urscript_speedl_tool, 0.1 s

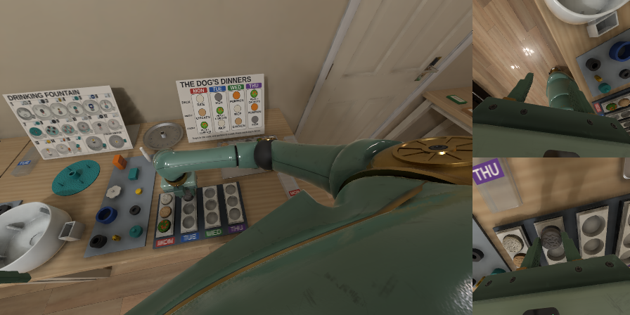R -194 582 256, 0 100 -1, 99 0 17, 39. L -535 477 -40, 0 100 0, 55 0 83, 69. Base. Camera 637, 0 80 60, 100 0 0

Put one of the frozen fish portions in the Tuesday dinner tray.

speedl(in_tool([-0.003, 0.008, 0.031, 0.00, 0.00, 0.00]), a=5) # right
rq_move(174) # right
speedl(in_tool([0.000, 0.000, 0.000, 0.00, 0.00, 0.00]), a=5) # left
rq_move(95) # left
set_base([0.000, 0.000, 0.00])
